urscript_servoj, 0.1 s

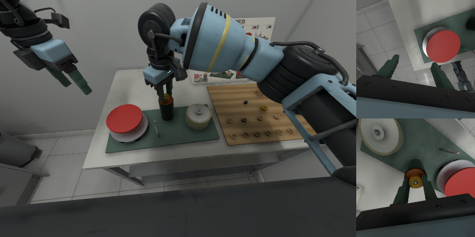R joints 120 7 -79 80 -92 100 25, 527 14 147, 1 1 -100, -73 68 0, 30. L joints 134 50 -84 100 -79 104 -157, 509 274 223, 0 0 -100, -47 -88 0, 76. Torso joints 361. Base. Head -5 54. Camera 203 -6 452, 58 -5 -81, -8 -100 0
servoj([2.1016, 0.1302, -1.3777, 1.3966, -1.6080, 1.7522, 0.4427]) # right
rq_move(186) # right
servoj([2.3338, 0.8700, -1.4696, 1.7371, -1.3704, 1.8224, -2.7334]) # left
rq_move(78) # left
set_torso([0.361])
set_base([0.000, 0.000, 0.0000])
set_head([-0.0804, 0.9492])

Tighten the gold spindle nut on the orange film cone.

servoj([2.1008, 0.1296, -1.3766, 1.3967, -1.6100, 1.7536, 0.5651]) # right
rq_move(199) # right
